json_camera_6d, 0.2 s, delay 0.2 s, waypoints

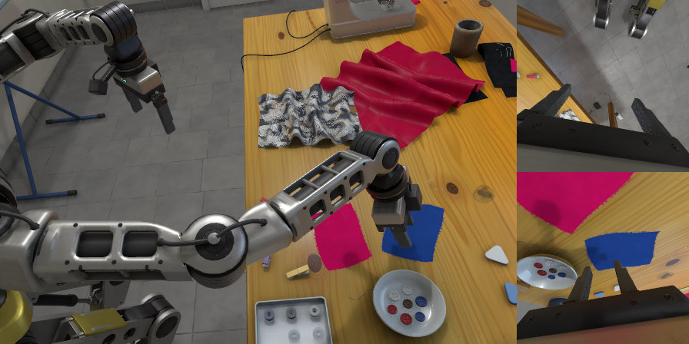R 278 111 721, 46 68 57, 33 -73 60, 40. L -227 -120 819, 12 66 74, -73 -45 52, 110. Camera 693, -12 -66 -74
{"right": {"position": [0.278, 0.111, 0.721], "rotation": [-0.827, 0.090, 0.555, 0.325, -0.729, 0.603], "gripper": 0.040}, "left": {"position": [-0.227, -0.120, 0.819], "rotation": [-0.678, 0.598, -0.427, -0.725, -0.453, 0.519], "gripper": 0.110}}

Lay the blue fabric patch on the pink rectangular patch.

{"right": {"position": [0.289, 0.126, 0.732], "rotation": [-0.833, 0.081, 0.548, 0.321, -0.736, 0.596], "gripper": 0.040}, "left": {"position": [-0.227, -0.120, 0.819], "rotation": [-0.678, 0.598, -0.427, -0.726, -0.452, 0.518], "gripper": 0.110}}
